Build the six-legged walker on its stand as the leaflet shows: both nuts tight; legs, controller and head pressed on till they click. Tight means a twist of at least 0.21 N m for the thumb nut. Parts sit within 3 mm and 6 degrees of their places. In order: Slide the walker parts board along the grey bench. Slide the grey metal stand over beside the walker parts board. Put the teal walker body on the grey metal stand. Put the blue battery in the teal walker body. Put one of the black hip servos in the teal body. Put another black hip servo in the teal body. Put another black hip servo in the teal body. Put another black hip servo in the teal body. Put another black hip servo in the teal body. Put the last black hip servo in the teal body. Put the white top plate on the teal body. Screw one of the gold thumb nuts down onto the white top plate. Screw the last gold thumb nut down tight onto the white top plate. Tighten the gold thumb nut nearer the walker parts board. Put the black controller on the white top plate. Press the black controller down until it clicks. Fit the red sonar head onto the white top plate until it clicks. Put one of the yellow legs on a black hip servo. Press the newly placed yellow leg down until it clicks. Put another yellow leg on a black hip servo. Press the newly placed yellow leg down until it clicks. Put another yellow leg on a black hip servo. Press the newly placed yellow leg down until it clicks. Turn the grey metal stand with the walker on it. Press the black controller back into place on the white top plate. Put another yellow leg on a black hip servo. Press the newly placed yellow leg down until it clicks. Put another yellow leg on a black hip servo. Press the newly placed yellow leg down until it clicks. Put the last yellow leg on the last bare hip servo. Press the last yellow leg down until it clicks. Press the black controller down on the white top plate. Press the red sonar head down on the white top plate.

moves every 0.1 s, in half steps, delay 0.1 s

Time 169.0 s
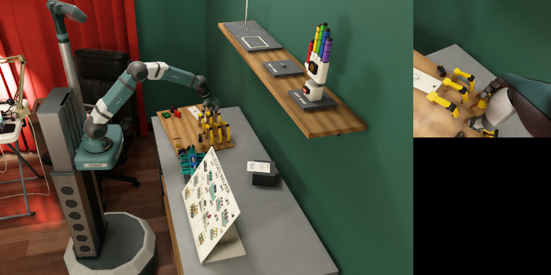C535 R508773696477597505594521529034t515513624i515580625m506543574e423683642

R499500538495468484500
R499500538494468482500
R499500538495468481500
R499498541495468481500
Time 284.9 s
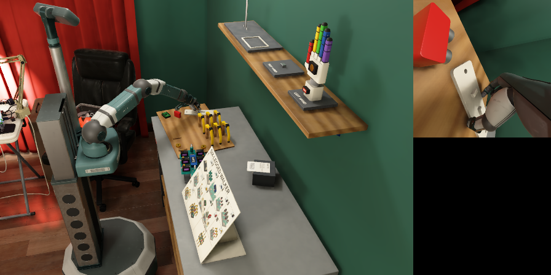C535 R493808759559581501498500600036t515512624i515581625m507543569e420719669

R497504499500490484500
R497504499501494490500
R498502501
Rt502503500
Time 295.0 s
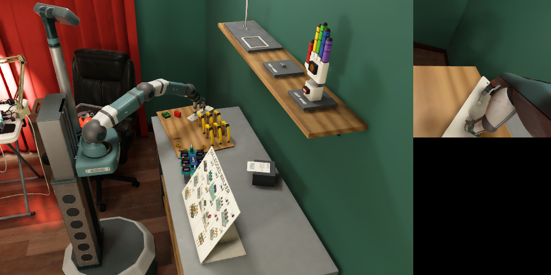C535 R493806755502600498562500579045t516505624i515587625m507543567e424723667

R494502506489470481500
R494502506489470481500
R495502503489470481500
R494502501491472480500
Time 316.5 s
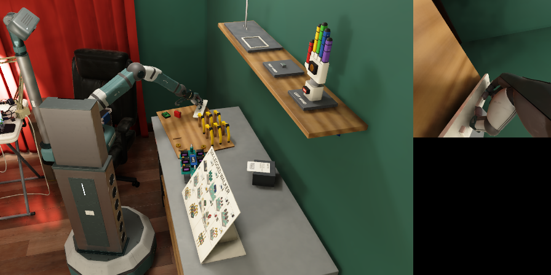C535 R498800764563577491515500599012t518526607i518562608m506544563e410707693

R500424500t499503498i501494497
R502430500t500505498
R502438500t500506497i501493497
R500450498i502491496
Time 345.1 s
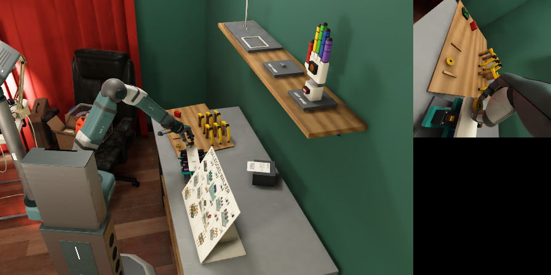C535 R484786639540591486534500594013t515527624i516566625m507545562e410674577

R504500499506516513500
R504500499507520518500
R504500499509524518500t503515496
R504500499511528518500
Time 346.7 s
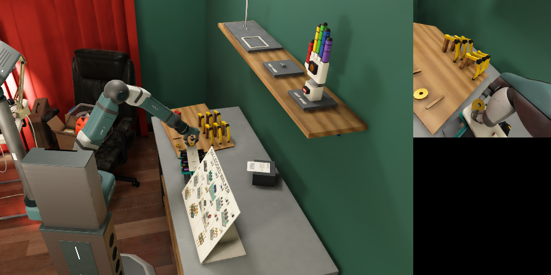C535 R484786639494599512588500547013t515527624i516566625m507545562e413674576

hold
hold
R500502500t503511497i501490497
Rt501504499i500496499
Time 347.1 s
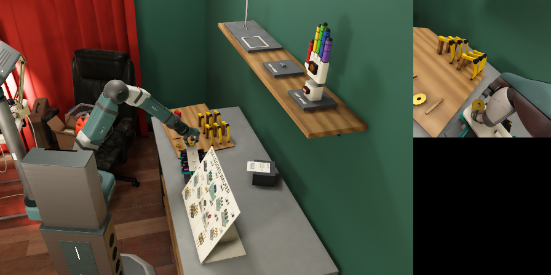C535 R484786639493599516591500542013t515527624i516566625m507545562e412674576

Rt500499500i500501500
Rt499497500i500503500
Rt500495500i501505500
hold
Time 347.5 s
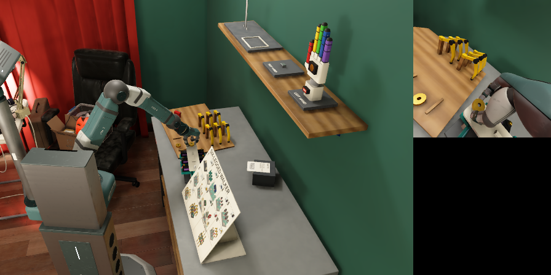C535 R484786639493599516591500542016t515525624i515568625m507545562e413674576

Ri500503500m500499503
Rm500499507
Rt500494500i499506500m500499509
R495498503496496501500
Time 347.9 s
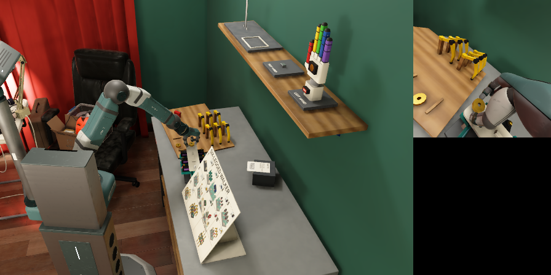C535 R484786639493599516591500542021t515522624i516572625m507544566e413674576

R491496506494492501500t500494500i500506500m500500505
R491496505491490503500t500495500i500504500
R493496503491492503500t500494500i500505500
R496498501491492503500
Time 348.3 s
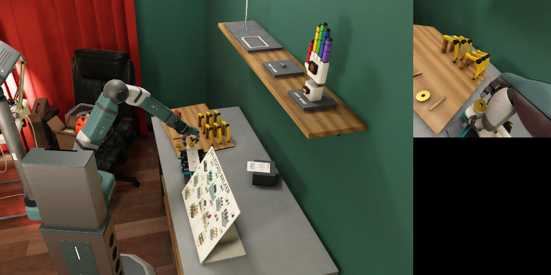C535 R483785639492599511589502546031t515515624i515579625m507543573e412674576

R496498499492492501500t500495500i500505500
R496498499492492501500
R496498499491492503500t500496500i500505500
R496498499491492503500
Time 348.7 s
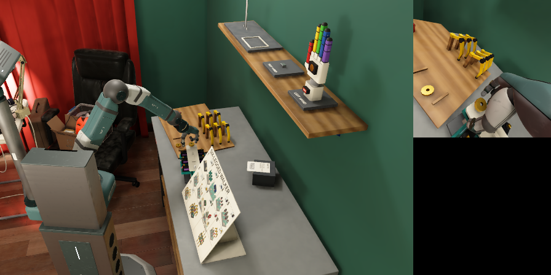C535 R482785639490599505586506551040t515509624i515584625m507543574e412674576

R496498497491490503500t500496500i500504500
R496496497492490501500
R496496499494492501500t500496500i500504500
R496498499493492503500t500497500
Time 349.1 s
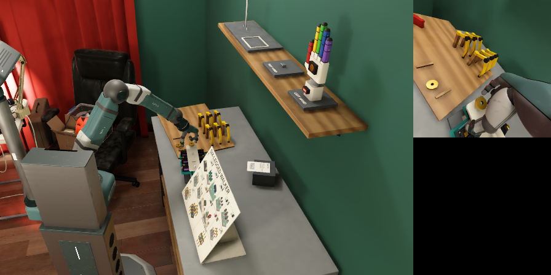C535 R481784638488599498582511557046t515505624i515589625m507543574e412674577

R496498497491492503500
R496496497491490503500
R496496497493492503500
R498498500496496501500
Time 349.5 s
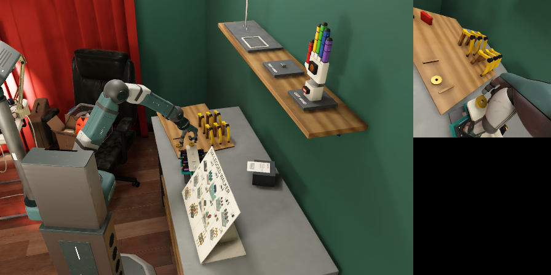C535 R480784638487599491578516561050t515503624i515591625m507543574e412675577

R500500500
hold
hold
hold
R500500478500502500500
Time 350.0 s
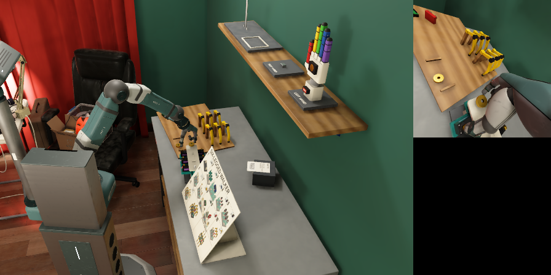C535 R480784637487598489576517562050t515503624i515591625m507543574e412675577

R497500457500506500500
R494498456500506500500
R488500467
R480502478i500495501
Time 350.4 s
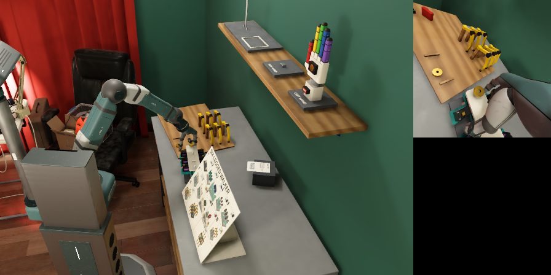C535 R479783630487599490578517560052t515503624i515596624m507543574e411673574

R472500487i501494501
R468500498500496502500i502493502
R470502511500494500500i502492502
R476502522500492500500i503494502
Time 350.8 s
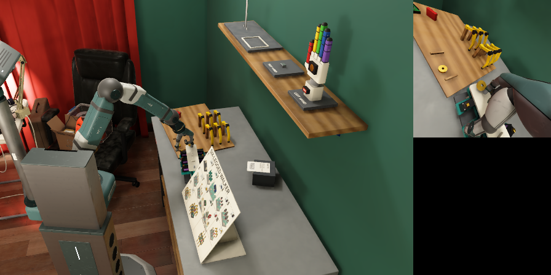C535 R475783628487599490578517560050t515502624i512592625m507543574e408670572

R484502534i505498501
R496502536498494502500i503502500
R509500532i502506499
R520500524500498500500i500509499
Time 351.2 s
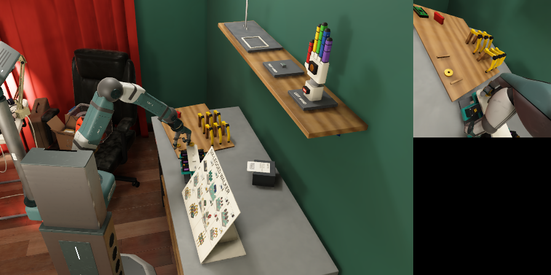C535 R473783633487598489575518563046t515502624i517582627m507543574e407671574

R527502517i499512499
R530502503500504500500i498513498
R530502489500506500500i498511498
R525500476500508500500i497508498
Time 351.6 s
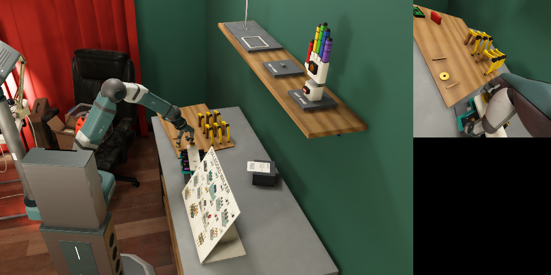C535 R477784636487598489576518563051t515502624i519593625m507543574e410673576

R515500470
R501500470500504500500i497498500
R491500472500504500500i498495501
R481500478i498493501
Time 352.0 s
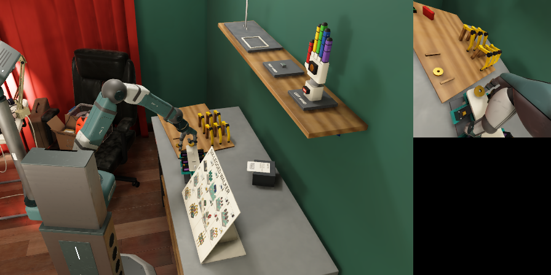C535 R479784630486598489578518560054t515502624i515599624m507543574e411673574

R474500487500498500500i500493501
R470500499500496500500i501493501
R472500509500494500500i503493502
R478500522500492500500i504494502
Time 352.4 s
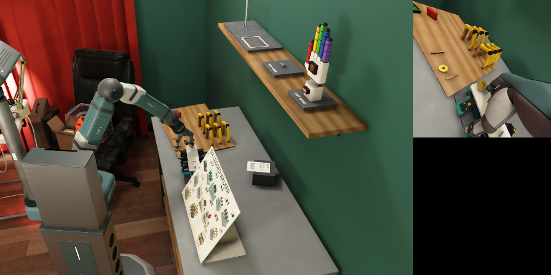C535 R474784628486599490578517560051t515502624i512592624m507543574e408670572

R484502534500492500500i504498501
R498502536i503502500
R511502530500496500500i502505500
R522500524500498500500i501508500
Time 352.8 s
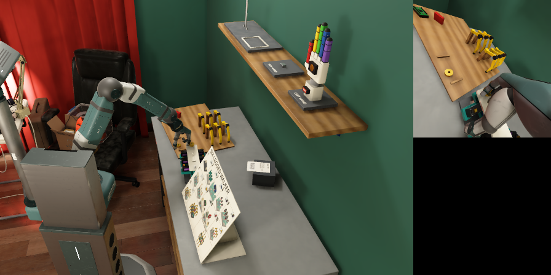C535 R472784633487599489576517563046t515502624i516582626m507543574e407671574

R527500517i499512499
R532502504500504500500i498514499
R530502491500506500500i498513498
R526500478500508500500i496509498
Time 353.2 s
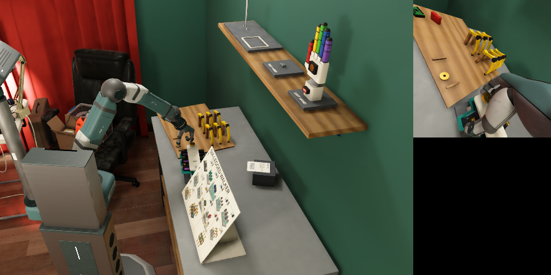C535 R477784636487598489576517563051t515502624i519593626m507543574e410673576

R516500468i496502499
R501500470500504500500i498497500
R490500474500504500500i499494501
R481500478i500493501
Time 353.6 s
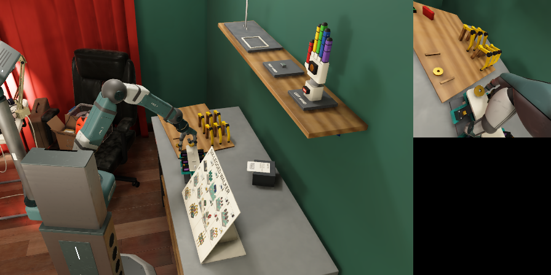C535 R479784630486599489578517560054t515502624i514598624m507543574e411673574

R474500485500498500500i501492501
R470500499500496500500i502492501
R472500511500494500500i502493501
R477500524500492500500i503495501
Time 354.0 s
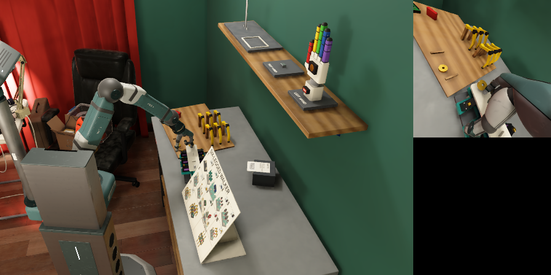C535 R474784628487599490578517560050t515502624i513590625m507543574e408670572

R484502532500492502500i503499501
R498502534500494502500i503503500
R511502532i502506500
R520500524i500508499
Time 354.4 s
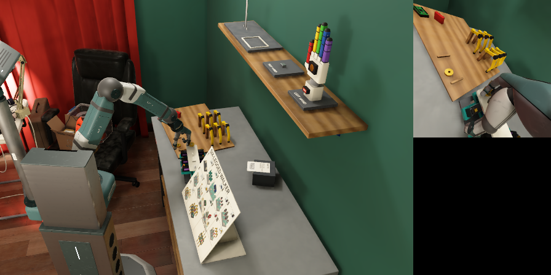C535 R472784633487598489576517563046t515502624i517583626m507543574e408671574

R528500515500500500500i499511499
R532502504500504500500i498512499
R532502493i498512499
R522500490500504500500i497509499
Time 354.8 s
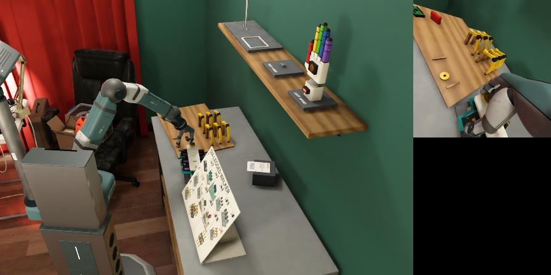C535 R477784636487598489576518563050t515502624i519592626m507543574e410673576

hold
Ri497497500
R502500498i498495500
Ri499494500
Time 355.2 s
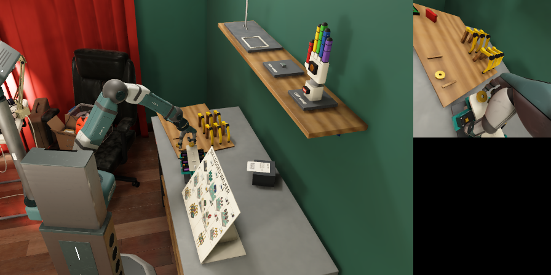C535 R479784635486598489577518562053t515502624i515597625m507543574e411674576

hold
R499500496i500495501
R504498487500502500500i500494501
R506498477500504500500
